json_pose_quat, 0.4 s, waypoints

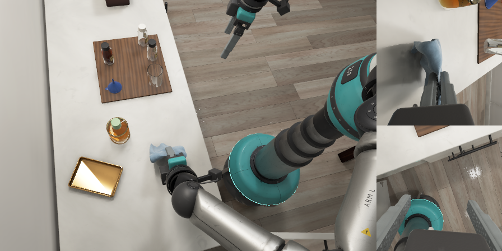R 393 31 214, 13 4 -99, 34 -94 0, 80. L 373 352 82, 46 -48 -74, 52 -53 67, 3. Camera 283 554 765, 12 -40 -91, -86 -50 11
{"right": {"position": [0.393, 0.031, 0.214], "rotation": [0.011, -0.982, -0.174, -0.068], "gripper": 0.080}, "left": {"position": [0.373, 0.352, 0.082], "rotation": [0.333, 0.865, 0.350, 0.133], "gripper": 0.003}}

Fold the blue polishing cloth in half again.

{"right": {"rotation": [0.017, -0.982, -0.178, -0.067]}, "left": {"position": [0.359, 0.367, 0.074], "rotation": [0.343, 0.861, 0.348, 0.138], "gripper": 0.000}}
